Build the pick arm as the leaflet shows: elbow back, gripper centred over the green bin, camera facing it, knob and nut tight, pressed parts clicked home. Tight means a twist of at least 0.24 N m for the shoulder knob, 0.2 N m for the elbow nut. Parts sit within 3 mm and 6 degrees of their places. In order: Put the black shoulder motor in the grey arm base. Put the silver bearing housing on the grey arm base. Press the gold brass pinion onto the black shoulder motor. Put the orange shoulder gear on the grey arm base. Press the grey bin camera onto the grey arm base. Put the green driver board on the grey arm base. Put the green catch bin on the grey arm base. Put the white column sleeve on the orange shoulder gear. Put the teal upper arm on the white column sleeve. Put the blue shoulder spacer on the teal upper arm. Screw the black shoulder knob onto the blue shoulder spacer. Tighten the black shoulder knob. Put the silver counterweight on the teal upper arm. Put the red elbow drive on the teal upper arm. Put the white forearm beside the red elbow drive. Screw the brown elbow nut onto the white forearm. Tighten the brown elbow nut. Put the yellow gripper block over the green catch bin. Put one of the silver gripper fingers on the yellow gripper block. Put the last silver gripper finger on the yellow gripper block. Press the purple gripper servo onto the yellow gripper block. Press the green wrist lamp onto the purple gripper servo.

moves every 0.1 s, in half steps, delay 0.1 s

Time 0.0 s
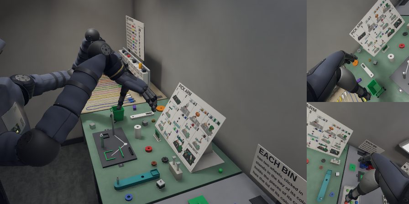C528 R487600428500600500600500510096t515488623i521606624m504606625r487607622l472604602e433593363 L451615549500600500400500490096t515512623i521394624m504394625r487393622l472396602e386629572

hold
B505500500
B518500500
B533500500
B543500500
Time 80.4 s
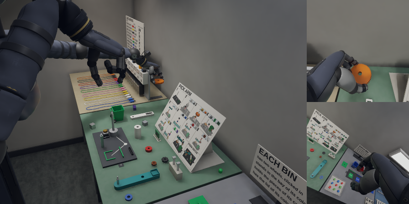C528 R473560390500600500593500537023t514521624i515574625m506543574r490540566l479539559e429563324 L507642587532588466427500432042t516492625i516414628m507455563r490457556l478458551e393593576

L427508419498532500500
L429506416498532500500
L428504414498534500500i500500499
L430504414498534500500i500500499
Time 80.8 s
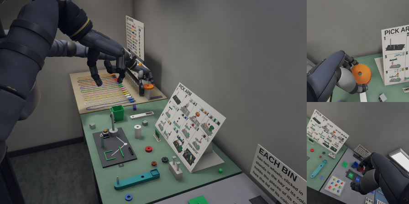C528 R473560390500600500593500537023t514521624i515574625m506543574r490540566l479539559e429563324 L491644569523588460413501451042t516492625i515414628m507455563r490457556l478458551e378590582

L430504412498532500500i500500499
L432502411498532500500i500500499
L430502412498532500500i500500499e463474509
L430502412498532500500i500500499e469472507
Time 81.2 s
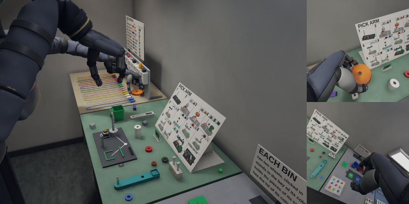C528 R473560390500600500593500537023t514521624i515574625m506543574r490540566l479539559e429563324 L475644550513588455404500473042t516492625i515414628m507455563r490457556l478458551e369585584

L432498413498532500500
L432498413500532500500i500500499
L431504416500532500500i500500499
L433514417498532500500i500500499
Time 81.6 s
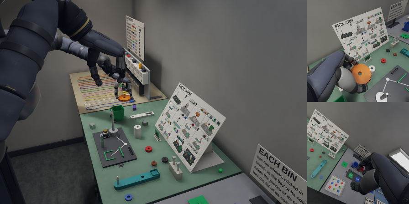C528 R473560390500600500593500537023t514521624i515574625m506543574r490540566l479539559e429563323 L459645532502589454400501496042t516492625i515414628m507455563r490457556l478458551e363581585

L438522422498528500500i500500499
L456532445498520500500i500500499
L472540470499512502500i500500499
L487526487500506500500i500500499
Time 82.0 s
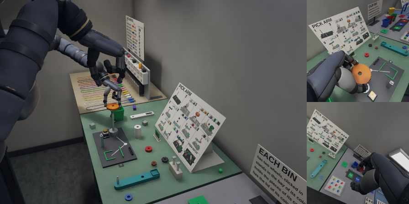C528 R473560390500600500593500537023t514521624i515574625m506543574r490540566l479539559e429563323 L449651519495588453401500512042t516492625i515414628m507455563r490457556l478458551e363583585

L495508497500502500500i500500499
L500500500i500500499
Li500500499
Lt501494500
L501502504
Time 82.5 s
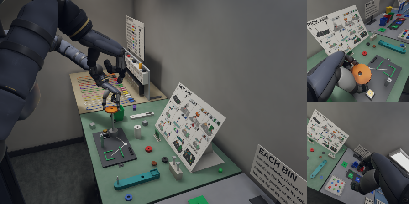C528 R473560390500600500593500537023t514521624i515574625m506543574r490540566l479539559e429563323 L448652519494588453401500513042t516492625i515414628m507455563r490457556l478458551e363584585

L499506506
L499510504
L499510502502500500500
L500508500
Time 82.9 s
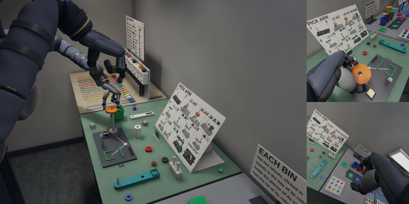C528 R473560390500600500593500537023t514521624i515574625m506543574r490540566l479539559e429563323 L448654520494588453401500513042t517492625i515414628m507455563r490457556l478458551e363584584

L500508500
L498510500
L498512500
L498512500
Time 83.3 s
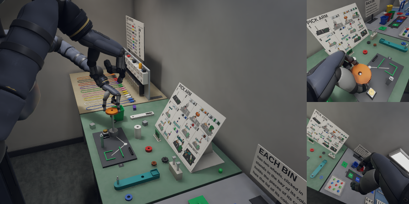C528 R473560390500600500593500537023t514521624i515574625m506543574r490540566l479539559e429563323 L448656520494589454401500513042t517492625i515414628m507455563r490457556l478458551e363585584

L498512500
L500510500t500494500
L500510500i500501499
L500510500i500501499
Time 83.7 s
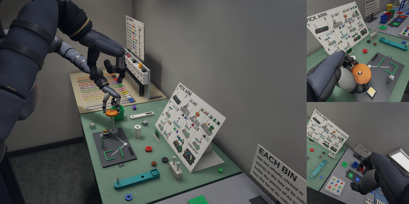C528 R473560390500600500593500537023t514521624i515574625m506543574r490540566l479539559e429563323 L448659520494589454401500513042t517492625i515414628m507455563r490457556l478458551e363586584

L500510500i500501499
L500506500i500501499
Li500501499
Li500501499
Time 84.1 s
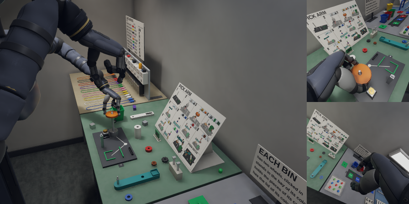C528 R473560390500600500593500537023t514521624i515574625m506543574r490540566l479539559e429563323 L448660520494589454401500513042t517492625i515414628m507455563r490457556l478458551e364587584

Li500501499
L500502500i500501499
L500516500i500501499
L500532500i500501499
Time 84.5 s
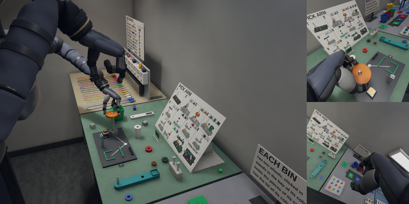C528 R473560390500600500593500537023t514521624i515574625m506543574r490540566l479539559e429563323 L448661520494589454401500513042t517492625i515414628m507455563r490457556l478458551e364588584

L500542498i500501499
L498544499i500501499
L496544501i500501499
L496544501i500501499
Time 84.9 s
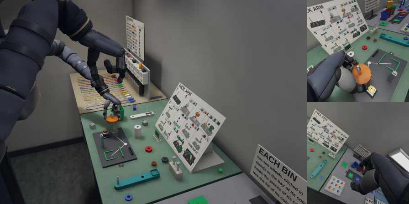C528 R473560390500600500593500537023t514521624i515574625m506543574r490540566l479539559e429563323 L448670520494589454401500513042t516492625i515414628m507455563r490457556l478458551e366593582

L496548501i500501499
L494548501i500501499
L496544501i500502499
L498538500500500500500i500503499
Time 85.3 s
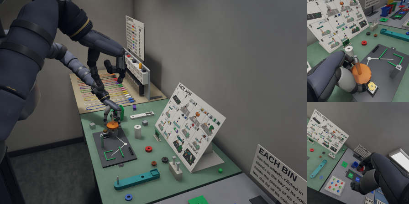C528 R473560390500600500593500537023t514521624i515574625m506543574r490540566l479539559e429563323 L448680520494589454401500513041t517491625i515413628m507455563r490457556l478458551e368598580

L498522499i500503499
L498506500i500503499
Li500503499
Li500503499
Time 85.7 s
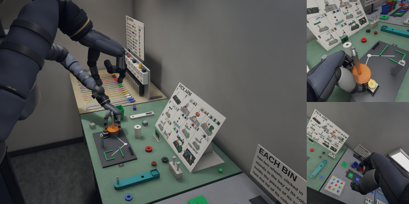C528 R473560390500600500593500537023t514521624i515574625m506543574r490540566l479539559e429563323 L448684520495588454401501513041t516491625i515413628m507455563r490457556l478458551e368599580

Lt500496500i500502500
Lt500499500i500501500
Lt500501500i500499500
Lt500502500i500497500
Lt500503500i500496499
